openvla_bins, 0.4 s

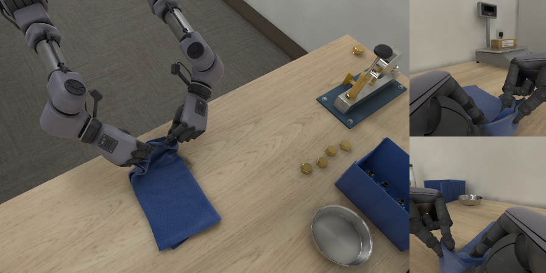R -150 33 803, 48 23 85, 72 44 -53, 0, tips 14 37 125, 21 53 126, 5 45 62, -12 43 56, -28 40 51. L -95 8 824, -61 69 40, -24 -64 73, 0, tips 13 -40 125, 21 -53 126, 5 -45 63, -12 -43 56, -28 -40 51. Base. Camera 757, 10 -57 -82

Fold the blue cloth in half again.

117 126 154 137 124 132 0 128 128 128 128 128 128 128 128 128 128 128 128 128 128 128 117 126 154 139 124 132 0 128 128 128 128 128 128 128 128 128 128 128 128 128 128 128 128 128 128
